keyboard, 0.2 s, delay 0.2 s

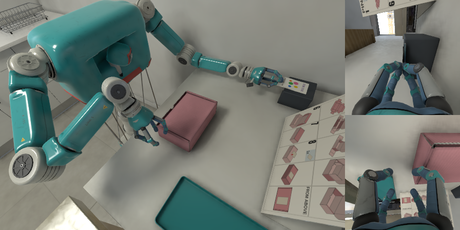R -113 483 317, 38 91 -17, 91 -35 22, 57, tips 0 -35 123, 35 0 123, 0 35 123, -35 0 123. L 440 526 602, 81 0 -59, -41 71 -57, 0, tips 0 5 122, 6 0 123, 0 -6 122, -6 0 123. Base. Camera 605, -8 76 64, 99 11 0

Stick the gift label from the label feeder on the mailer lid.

L> r3 thumb 0 5 5 index 5 0 8 middle 0 -6 8 ring -5 0 8
